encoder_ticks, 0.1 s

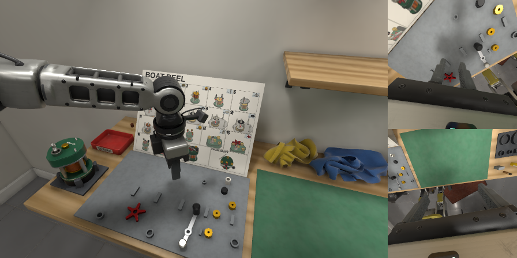R joints 132 64 -98 100 -66 115 -140, 370 -330 363, 0 0 -100, 0 -100 0, 110. L joints 100 37 -107 102 95 -78 6, 442 147 112, 0 0 -100, -83 -55 0, 30. Torso joints 418. Base. Head 13 36. Camera 126 20 481, 79 18 -58, 23 -97 0
3545,2779,932,3189,1299,3360,457,110,3182,2474,830,3208,3132,1165,2121,30,418,0,0,2048,2197,2453

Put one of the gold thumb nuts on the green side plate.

3544,2780,932,3190,1298,3359,457,110,3165,2377,820,3168,3131,1196,2360,30,418,0,0,2048,2197,2453
